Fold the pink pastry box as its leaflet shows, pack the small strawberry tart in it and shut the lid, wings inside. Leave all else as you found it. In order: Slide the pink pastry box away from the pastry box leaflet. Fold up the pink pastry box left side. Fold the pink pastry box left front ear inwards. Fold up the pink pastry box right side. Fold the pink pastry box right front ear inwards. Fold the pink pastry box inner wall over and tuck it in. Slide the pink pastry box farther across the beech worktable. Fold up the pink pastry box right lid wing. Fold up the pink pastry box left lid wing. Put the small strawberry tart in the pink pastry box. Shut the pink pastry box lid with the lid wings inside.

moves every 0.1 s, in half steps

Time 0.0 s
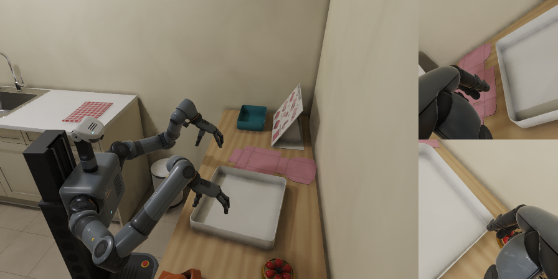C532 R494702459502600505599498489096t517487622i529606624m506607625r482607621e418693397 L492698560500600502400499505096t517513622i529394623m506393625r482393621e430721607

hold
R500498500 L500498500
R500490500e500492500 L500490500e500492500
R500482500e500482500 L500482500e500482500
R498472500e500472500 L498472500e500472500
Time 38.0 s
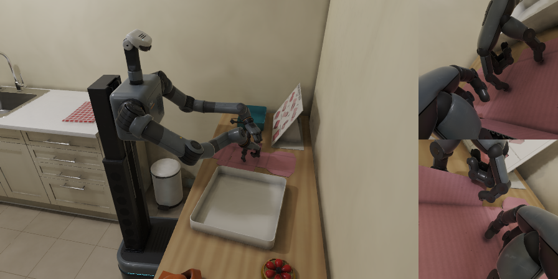C532 R549747596499600506593498538044t516505620i527588621m506544575r487540567e475679513 L557739621515595474458530586027t523483607i527423609m506456575r487460567e459694671

L508486489
Rt505501500 L504484487500502500500t498500500
L502490488498500500500t497499499
L505496497t497498498
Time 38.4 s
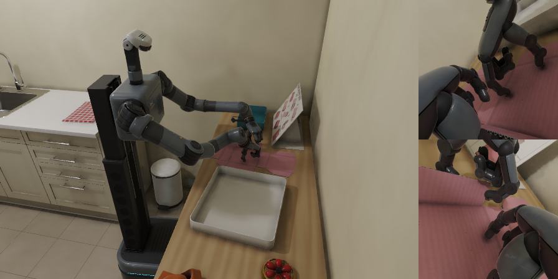C532 R549747596500600506593498538044t516505620i527588621m506544575r487540567e475679513 L557737619514596475460528587029t520485609i527423609m506456575r487460567e460693671

R500532498 L514508521504500503500t497498498
Rt506501501 L527520552511500506500
L527544552513498508500t499499499
L517566531511498508500
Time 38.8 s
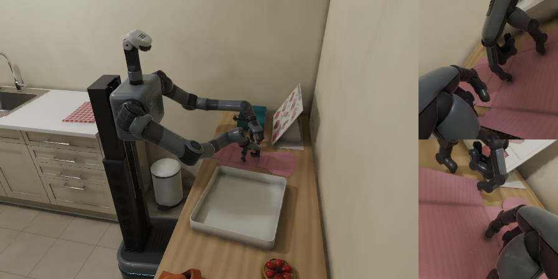C532 R549747596499600506593498538045t517506620i528590622m506544575r487540567e475679513 L560741626511598481458522588027t517483607i527423609m506456575r487460567e464691670

Ri500503500 L508554512508500503500t500501500
Ri500502500 L506524503t500501501
L505512497
Ri500501500 L502512488500502502500t500502501
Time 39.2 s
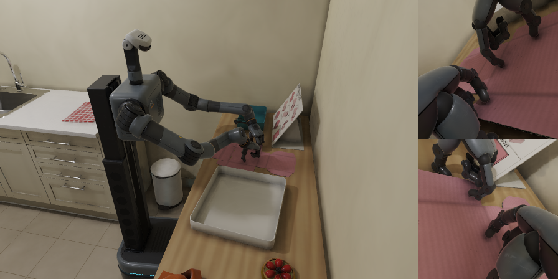C532 R549747596499600506593499538045t517506620i528591621m506544575r487540567e475679514 L561746627510598484458519589027t517483607i527423609m506456575r487460567e466691668

Ri500499500 L499510482498504502500
L498508479496502499500
Ri500499500 L497500481492500499500
Ri500499501 L497492485489500496500
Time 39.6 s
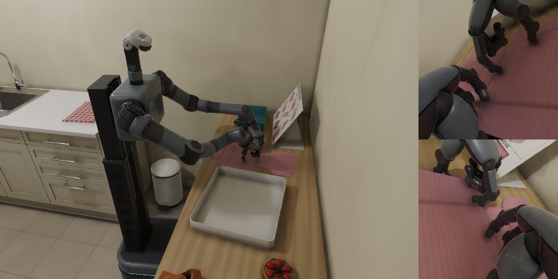C532 R549747596499600506593499538045t517505620i528590621m506544575r487540567e475679514 L560746623510598482460521589029t517485608i527423609m506456575r487460567e465692668

Ri500498501 L494478489487496494500
Rt505500500 L488470490485490493500
Ri500498500 L491476492487492496500
Rt505501499i500498500 L498490498494496499500t501499499
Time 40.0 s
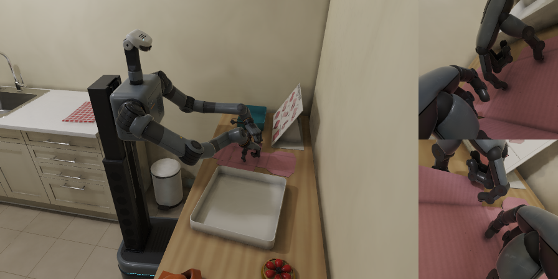C532 R549747596499600506593498538046t517505620i528589622m506544575r487540567e475679514 L557740621516595473457531585029t517485608i527423609m506456575r487460567e459695670

Ri500497500
Rt504502499
Lt501499499
L494498497496494499500
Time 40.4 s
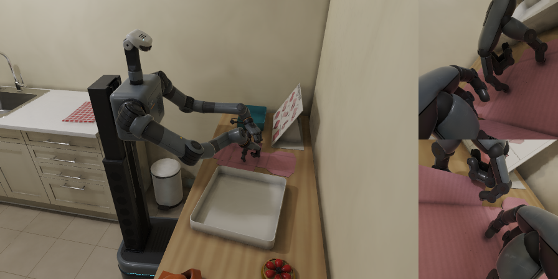C532 R549747596500600506593498538046t517504619i528589621m506544575r487540567e475679513 L557740620516595473457531584029t517485608i527423609m506456575r487460567e458695670

Rt504503501i500496501 L475488489491480494500t501499499
L459484482489470494500t501499499
Rt504504501 L453486477492470497500
Ri500496501 L456494472500472502500
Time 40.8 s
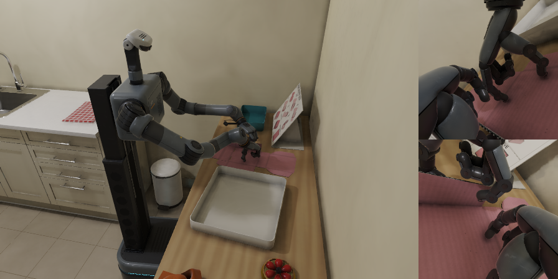C532 R549747596499600506593498537045t517505620i527588622m506544575r487540567e475679514 L550736618525593471444538574028t515484608i527423609m506456575r487460567e444700674

L463508469507474507500
L472518466512480512500t504500500
Ri500495500 L482528466517490519500
L493534470518496522500
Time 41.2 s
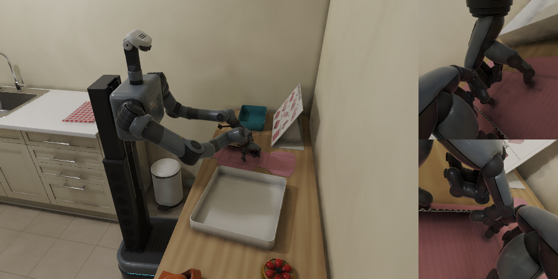C532 R549747596499600506593498537045t517505620i527589622m506544575r487540567e475679514 L543738611521596483432527568027t516483607i527423609m506456575r487460567e438704670

L496538475517498519500
Ri499494500 L498538477514500515500t505501501
L499534482
R500534498t504503499 L502522490494500499500t507502501
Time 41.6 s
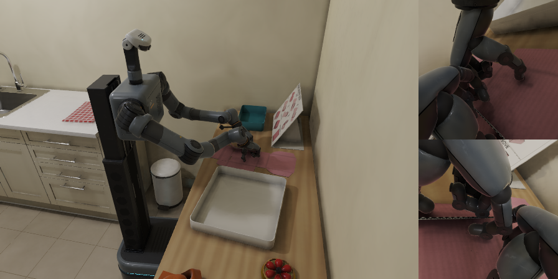C532 R549747596499600505593498537044t516506620i527587622m506544575r487540567e475679514 L543740610512599493430514570027t514483607i527423609m506456575r487460567e443703668

L505498507479500484500t508502501
L518484524470506476500t509502501
L536484537472518477500
R500532498 L531490552477518480500
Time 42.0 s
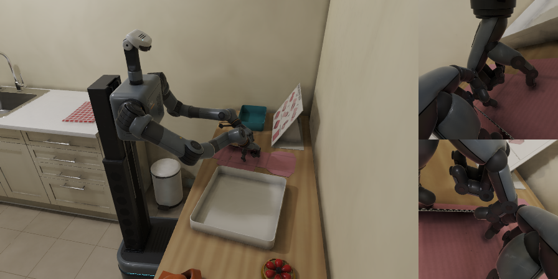C532 R549747596500600506593498538043t517506620i527587621m506544575r487540567e475679514 L546736613524594475438534570029t522485608i527423609m506456575r487460567e441701674

L493496560484500485500
Rt503502500 L452502560490486490500t500500501
R499532496 L429502556491484492500t499500501
L424504547493488495500t496500500
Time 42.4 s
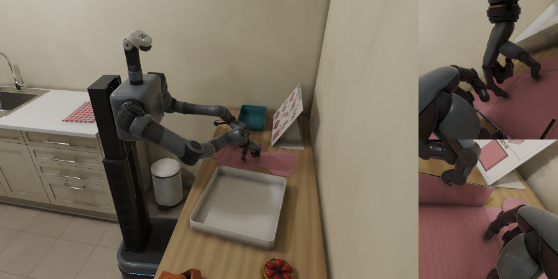C532 R549747596500600506593498537043t518506620i527586621m506544575r487540567e475679514 L538735625534589468439546564029t522485609i527423609m506456575r487460567e426699680

L431506534494494497500t495499499
Rt503502501i500497500 L448506509496498497500
R499532496 L466506474498500500500
Re496506501 L483506448
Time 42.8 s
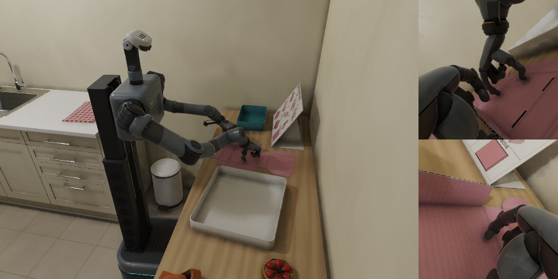C532 R549747596499600506593498537042t518506620i527586621m506544575r487540567e475679514 L525735627538587467438550561028t517484608i527423609m506456575r487460567e412698681

Rt502501500 L494506442
L508506445
Rt502500500 L521504449
Ri500498501 L532504457
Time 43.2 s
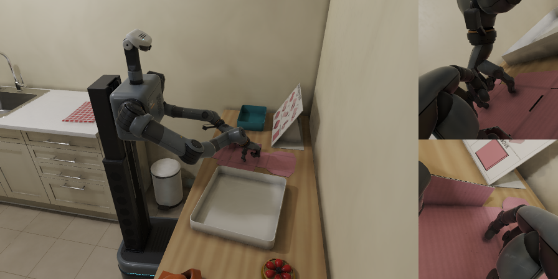C532 R549747596499600506593499537043t518506620i527586621m506544575r487540567e475678514 L525735615537587467438550561028t517484608i527423609m506456575r487460567e413702675

L543506467e538526470
L551506479e545520478
L554504492e547510488
Rt501500500 L544504502e536502494
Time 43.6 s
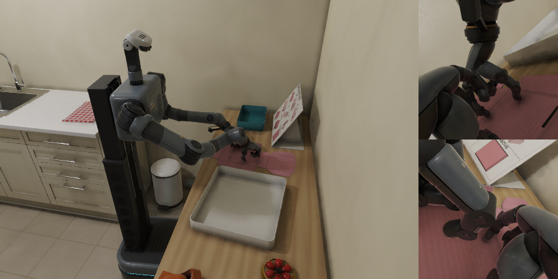C532 R549747596500600506593498537043t518506620i527586622m506544575r487540567e475678514 L534736610537587467438550561028t517484608i527423609m506456575r487460567e422706671

Ri500499500 L524504504
Rt501500500 L498502502
Rt501500501 L469502501
Ri500500501 L456494506
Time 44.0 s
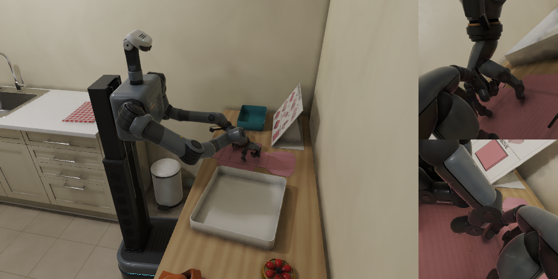C532 R549747596499600506593498537043t517506620i527586621m506544575r487540567e475678514 L534735610537587467438550561028t517484608i527423609m506456575r487460567e421706671

L456480516
Rt501499501 L476464520503506505500
Ri500501500 L511450516514514515500
Rt501498500 L530454512517516517500
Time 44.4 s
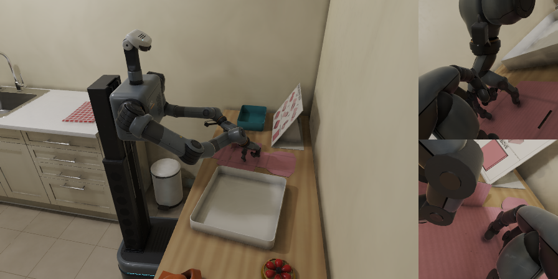C532 R549747596499600506593498537042t517507620i527586622m506544575r487540567e475678514 L527728614532590469439544566028t517484608i527423609m506456575r487460567e419702676

Rt501498500 L525476509510510510500
Rt501499500 L509496504
hold
Ri500502501 L504502501
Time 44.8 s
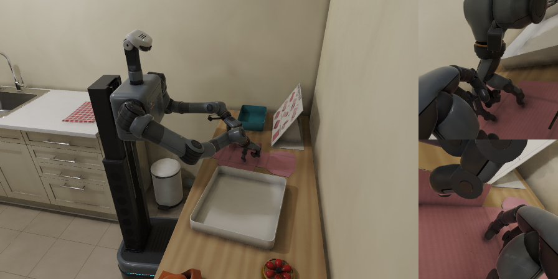C532 R549747596499600506593498537043t517506620i527586621m506544575r487540567e475678514 L530724615527592472440539570028t517484608i527423609m506456575r487460567e425700679

Ri500502501
hold
L506504499
Ri500503500
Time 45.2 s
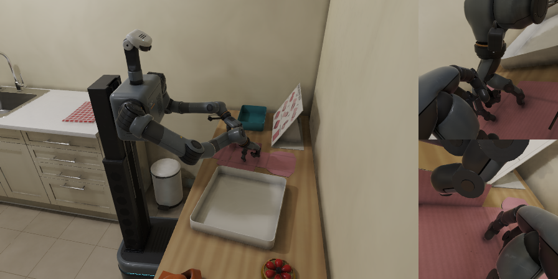C532 R549747596500600506593498537043t517506620i527586622m506544575r487540567e475678514 L530724614527592472440539570028t517484608i527423609m506456575r487460567e425700679

hold
hold
R499498496t500503495i500497494 L526508491509506508500t500505505i500495505
R499464496t500510488i499491488 L550510481518514513500t500510512i501493511
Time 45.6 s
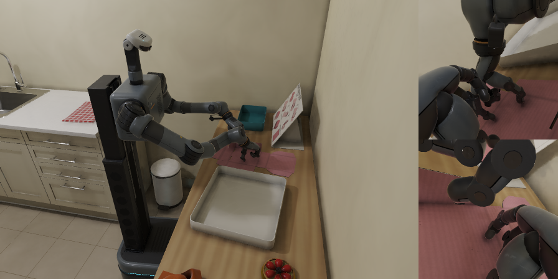C532 R548746596499600506593499537039t518508617i527584618m506544575r487540567e475678513 L533725613523594475441534574032t517487611i527420612m506456575r487460567e428700679

R503432492501500496500t500514496i499489499m500500499r500500498 L570504472525520519500
R493422480501500494500t501519496i499483496m500500497r500500497e504472456 L575500467531524520500t500505506i500496506
R480442454504500489500t500498497i500500496m500500501r500501500e487484428 L571500466531524518500i500497503
R471470428507498485500t500494495m500500501r500500501 L561508468527520517500t500501501
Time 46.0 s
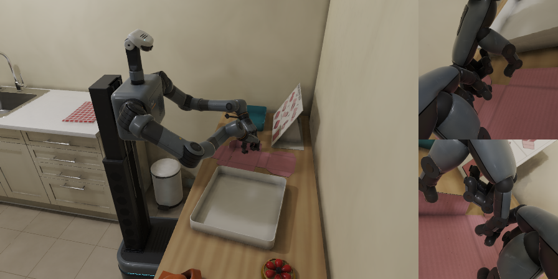C532 R547733589506600508593492537022t518520610i526573611m506544574r487541566e475674503 L548726607506600494452509587043t517494620i527413621m506456575r487460567e456693674

R467498415509498483500t499495496i500504496 L545530476520514512500
R466514419509498483500i500498498 L529552485511508506500
R474540440506498487500t500499499i500500499 L513562494506504503500
R484560467503498492500t500498500 L506552501
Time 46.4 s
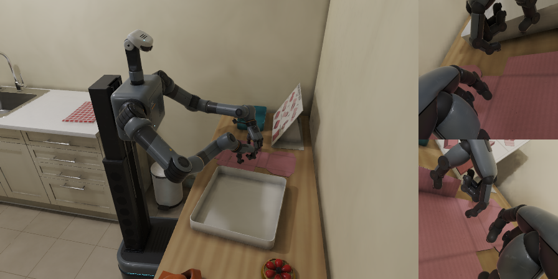C532 R542737575516598514591480537026t517517607i527575608m506544575r487540566e462679486 L553736604501600502457499591044t517495620i527413622m506456575r487460567e468691666

R494566487 L501532504
R500558498 L500516502
R500536500 L500516500
R498512500 L498528498
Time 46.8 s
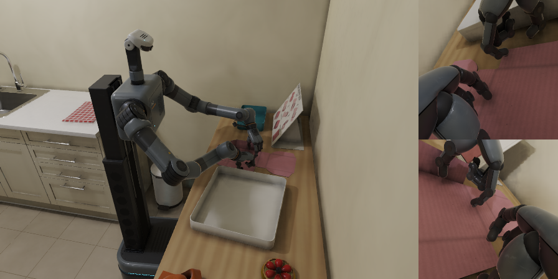C532 R542747574516598514590480537028t517516608i527576608m506544575r487540566e459685487 L554741605501600501457499590044t517495620i527413622m506456575r487460567e467692665

L498536498
L500534500
L499532504
Li500499500
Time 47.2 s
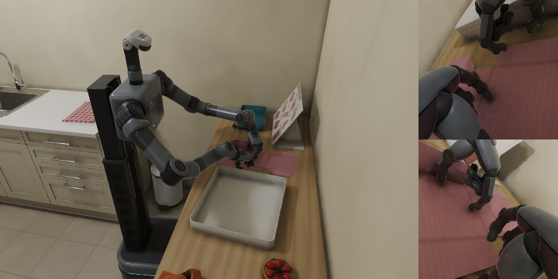C532 R540746574517598514590479537028t517516608i527576608m506544575r487540566e459685487 L554743605502600501457500590044t517495620i527413621m506456575r487460567e467692664

Lt499499500
hold
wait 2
R508504501 Lt499498500
R510506502
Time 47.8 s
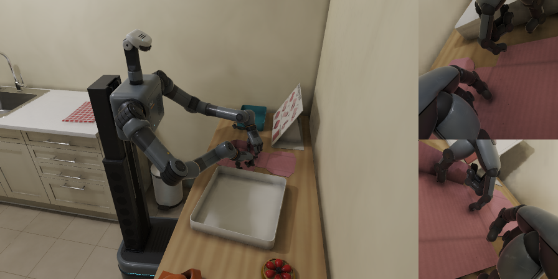C532 R541746574517598514590479537028t517516608i527576608m506544575r487540566e459685487 L554743605502600502457499590044t517495620i527413621m506456575r487460567e468692664

R510504502
Re504494499
R506504501
hold
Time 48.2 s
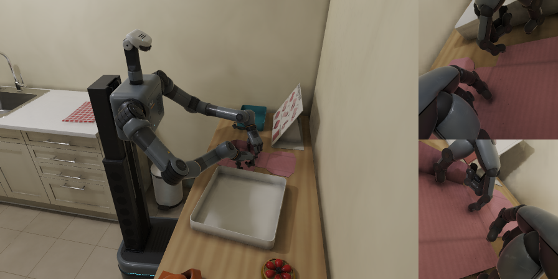C532 R541747574517598514590479537028t517516608i527576608m506544575r487540566e460684487 L554743605502600502457499590044t517495620i527413621m506456575r487460567e468692664

R504510499
R503524496 Lt498498500i500499501
R501534494
R503526496
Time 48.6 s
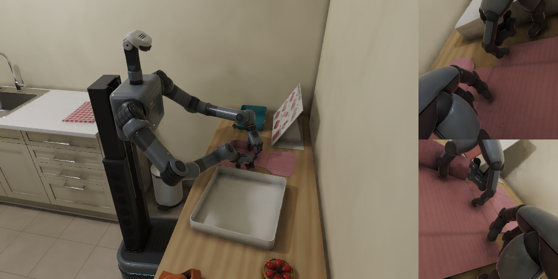C532 R541750573517598514590479537028t517516607i527577608m506544575r487540566e458686488 L554743605502600501457499590044t517495620i527413621m506456575r487460567e467692664

R508514503
R512512523
R516512535 L500532500
R513512527
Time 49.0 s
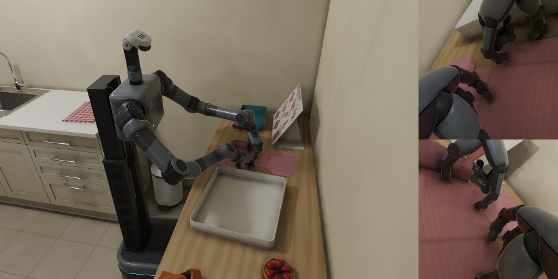C532 R542750576516598513591480537029t515515608i527577608m506544575r487540566e460686491 L554743605502600501457500590044t517495620i527413621m506456575r487460567e467692664

R512508514502500498500t503501500 Li500499501
R512496510505500497500t505502500
R512482514505500495500t506502500 L500532502
R511476516505500493500t506503499 Lt499496500
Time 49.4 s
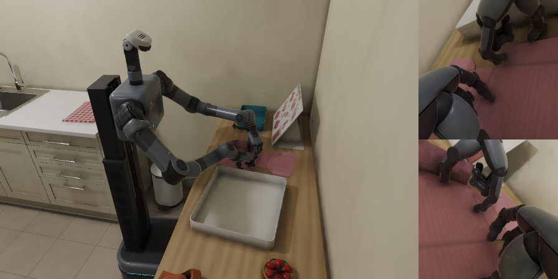C532 R542748577518597514590478537031t514513609i527577608m506544575r487540566e460687491 L554743604502600501457500590044t517496620i527414622m506456575r487460567e467693664

R509474520505500493500t506504498e500500500
R510476522505502493500t507505498e504500503 Li500497500
R511476526505502493500t507505497e502502509
R513478529505500493500t507506497e502506513
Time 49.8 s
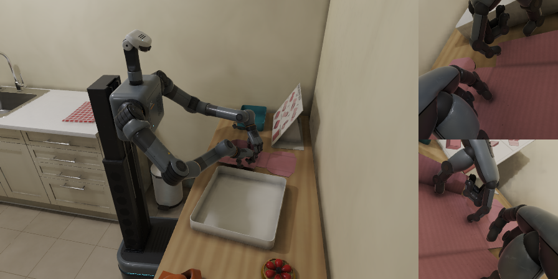C532 R543743579523596516589473536031t515513609i527577608m506544575r487540566e459686490 L554743605502600502457499590044t515495620i527413621m506456575r487460567e467693664

R513484529505500495500t508506497
Rt508506497 L496532497t502496500
R507508507 Lt503497500
R496524475497502508500 Lt504497500
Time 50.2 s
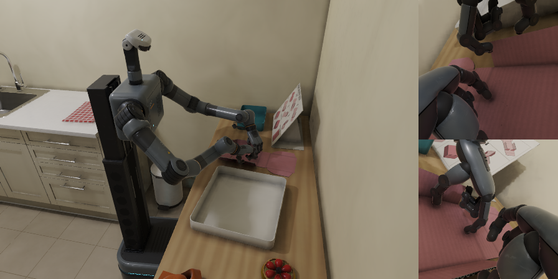C532 R543740581525595518588470536024t519519606i527577608m506544575r487540566e460686490 L554743605503600502457499590044t514494621i527412621m506456575r487460567e467692664

R491540452494502513500t504500500 Lt504497499
R493556458494500511500t500498501 L498532500t505497499
R497562473496500509500t496496502 L498532498
R501542486t495496502 Lt505498500i500500501
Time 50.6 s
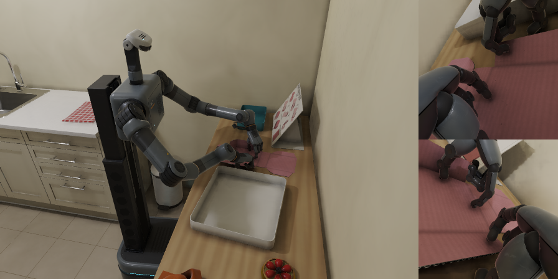C532 R540750573517597514590478537026t521518607i527576608m506544575r487540566e458686487 L554743605502600502457500590043t515494620i527412621m506456575r487460567e467692664

R505516497i500500501 Li500500501
R508514503t497497501 Lt505499500i500500501
R512512512t497496501
R513512519500500498500t497497501 Li500500501
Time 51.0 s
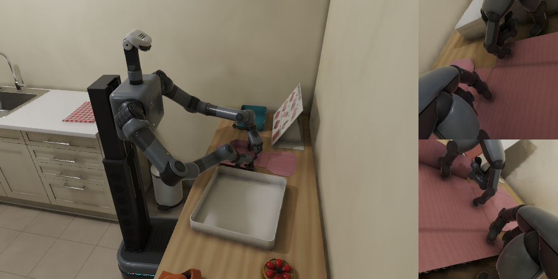C532 R541750574517598514590479537028t517516607i527577609m506544575r487540566e458686489 L554743605503600501458500591042t517493620i527413622m506456575r487460567e468692664

R514508521503500496500 Lt504500500
R513500521505500493500 L496532501
R509488520506502489500t501499501e491514506 Li500498500
R502472521507508485500t502500500e483520505
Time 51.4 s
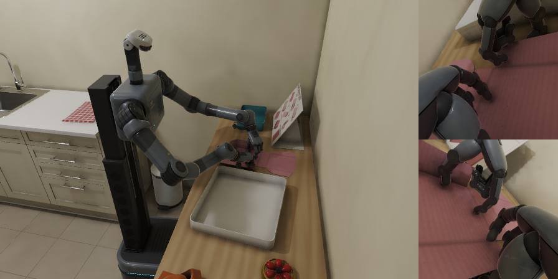C532 R542749578521596516590474536030t515514608i527577609m506544575r487540566e458688491 L554743605503600501458500591042t518494620i527414622m506456575r487460567e467692664

R495462526508514481500t502501500 Lt503500501i500498500
R488468532508520481500
R483474540507526483500 Li500497501
R484482546504528491500t502502499 Lt502500501
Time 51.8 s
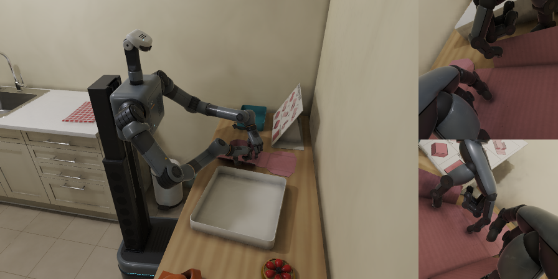C532 R540742584536592517589461522029t516514609i527577609m506544575r487540566e452697496 L554743604502600502458499591042t518494620i527414621m506456575r487460567e468692664

R487490548500528498500
R491502551498528510500t503502499
R495514550496522520500t504501499 Lt502501500i500496500
R504524543495512526500
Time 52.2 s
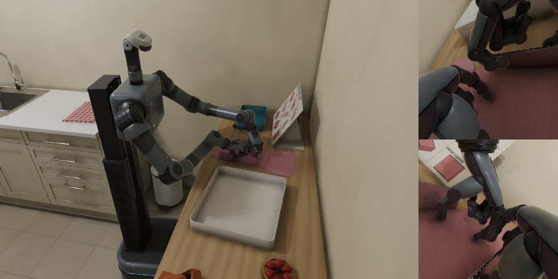C532 R538741593534594509594466505027t515517607i527577609m506544575r487540566e452701509 L554743604502600502458499591042t517494621i527414622m506456575r487460567e468692664

R510530534497504528500 Li501495500
R513532527497500526500t504499500e526486537
R511530520498500520500e521488528
R509526516500500512500t506498501 Lt502502500
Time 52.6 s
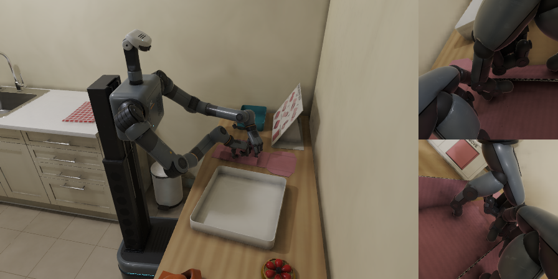C532 R538745598517598507598482504027t514517607i527577609m506544575r487540566e457699517 L554743604503600502457500590042t517494620i527414621m506456575r487460567e468692664

R507516507500502500500t507498501 Li500495500
R500494490502502480500t508498501 L498532502
R495476473504496464500t509498501 L497532504
R502476454507484461500 Li500494501
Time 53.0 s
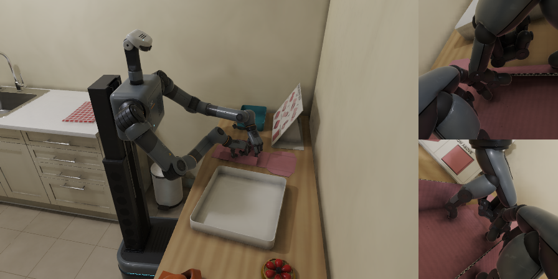C532 R538742595529595509595471505028t520515608i527577609m506544575r487540566e454701512 L554743605502600501458500591043t517494619i527413621m506456575r487460567e467693664

R502484445506480469500
R470494462502494478500t500499500e459506444 L498530502t502503501
R433498486501510486500t497500500e448520474
R410502504502516490500t495501500e440528493 L495532503
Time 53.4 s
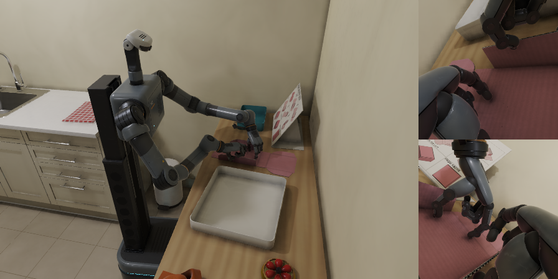C532 R532739588545588513588454509029t522515608i527577609m506544575r487540566e445703500 L554743604502600501458500591043t517494620i527414622m506456575r487460567e467692664

R408504512501512492500e445528500
R421506518501508494500e456522506 Lt502503501
R444508526501504496500t499500500 L498532502
R480508543
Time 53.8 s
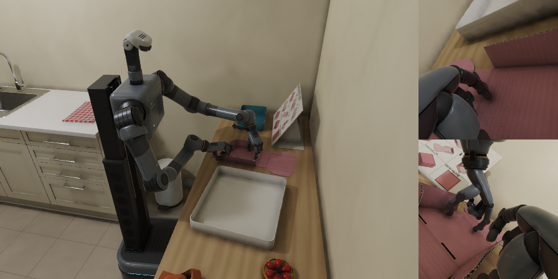C532 R515739592551586511586449502028t518516608i527577609m506544575r487540566e435707501 L554743604502600501458500591043t517495620i527414622m506456575r487460567e467692664

R512506555 L497532504i501493500
R530504556
R540504546
R549502533500500500500e534492537 L495532503t501503502
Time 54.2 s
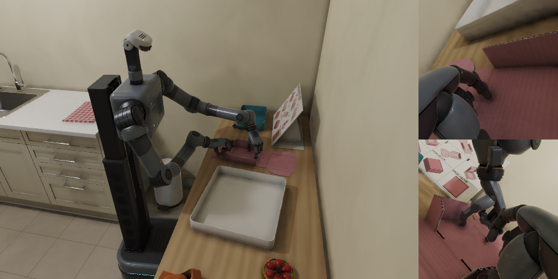C532 R519739603551586510586449502028t517515608i527577609m506544575r487540566e439709512 L554743604502600501458500591044t517495620i527413622m506456575r487460567e468692664

R555502520e534488525
R558504505e528488513
R555504490e522488502
R549504478 Lt501502500i500499500
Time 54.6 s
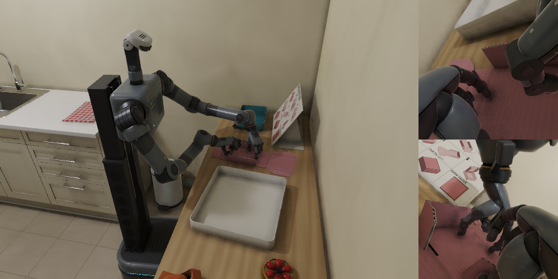C532 R529739604551585510586449502029t517515608i527577609m506544575r487540566e446706515 L554743604502600502457499590046t517495621i528409622m506456575r487460567e468692663

R541504475t500501500
R525504484 Li500501500
R504502499 Lt501502500
R481502517 Li500502500
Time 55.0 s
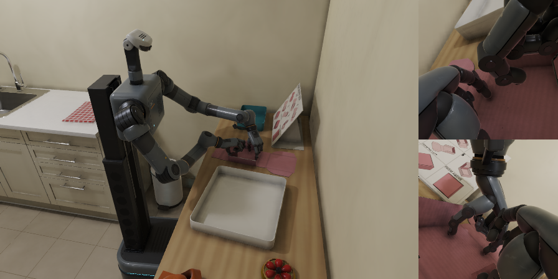C532 R534739601551585510586449502028t518516608i527577609m506544575r487540566e447705514 L554743604502600502457499590046t517495620i528409621m506456575r487460567e468692663

R463498526 Li500503500
R456482520t499500500 Lt501501500
R464466508499496504500 Li500504500
R492452488497488518500t500499500e511492474 Li500505500
